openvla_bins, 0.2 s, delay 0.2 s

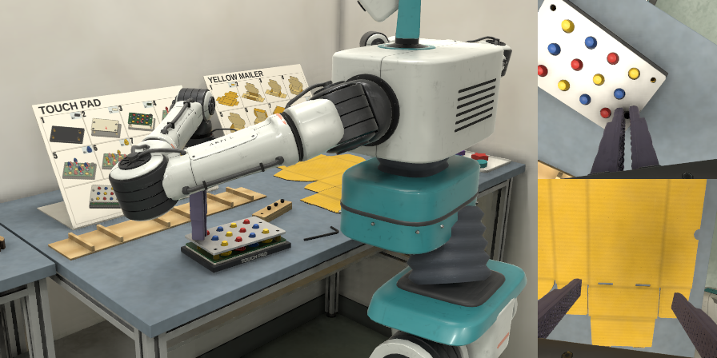R 261 -88 1607, 0 95 30, 61 24 -76, 126. L -139 106 1238, 0 95 31, -15 31 -94, 8. Base. Camera 1354, 0 -95 -30

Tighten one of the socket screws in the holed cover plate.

128 128 128 128 128 128 250 128 128 128 128 171 142 10 128 128 128
